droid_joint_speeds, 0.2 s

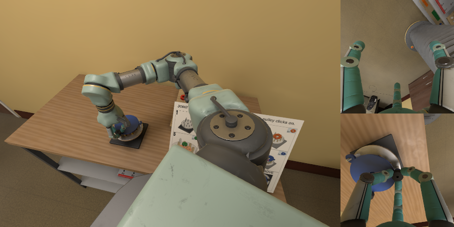R joints 73 51 -82 112 -137 109 146, 452 -255 101, 1 0 -100, 51 86 0, 19, tips 0 -17 146, 18 6 147, -13 11 146. L joints 112 60 -74 122 -120 148 -80, 346 292 384, 0 0 -100, 0 -100 0, 142, tips 0 82 147, 71 -41 147, -71 -41 147. Torso joints 439. Base. Head -58 48. Camera 68 -67 623, 35 -57 -74, -85 -53 0

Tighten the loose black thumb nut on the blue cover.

[0.00, 0.00, 0.00, 0.00, 0.00, 0.00, 0.01, 0.97, 0.000, -0.046, 0.021, 0.079, 0.011, 0.040, -0.036, 0.068, 0.035, 0.00, 0.00, 0.00, 0.00, 0.00, 0.00, 0.00, 0.00, 0.000, 0.000, 0.000, 0.000, 0.000, 0.000, 0.000, 0.000, 0.000, 0.000, 0.000, 0.000, 0.00, 0.00, 0.00]
